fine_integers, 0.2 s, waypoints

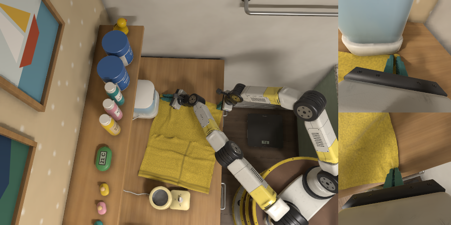R 732 -51 896, 25 19 -95, 62 -79 0, 4. L 996 151 898, 74 33 -58, 41 -91 0, 11. Camera 387 450 2526, 30 -15 -94, -64 -76 -8
73182,-5133,89643,-28379,-9807,-4597,411,99568,15132,89792,-25781,-5525,-13223,1083

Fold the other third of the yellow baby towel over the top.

73204,-5143,89358,-28381,-9793,-4449,712,99548,15124,89391,-25826,-5521,-13124,700
